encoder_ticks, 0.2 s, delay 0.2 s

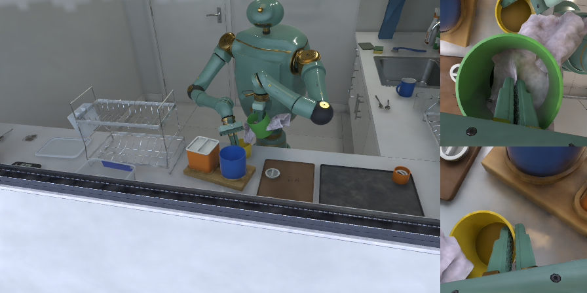R joints 50 18 -77 110 60 -78 40, 381 78 55, 23 53 -82, 91 -42 -1, 7. L joints 73 45 -68 141 134 -134 73, 300 167 192, 0 0 -100, -93 -38 0, 3. Torso joints 377. Base. Camera 1330 998 994, -55 -60 -57, -70 71 -7
2614,2256,1175,3295,2732,1159,2506,7,2877,2566,1275,3649,3570,527,2879,3,377,0,0,2048

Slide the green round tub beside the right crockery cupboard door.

2615,2256,1175,3295,2731,1159,2506,0,2904,2567,1275,3648,3596,529,2882,0,377,0,0,2048
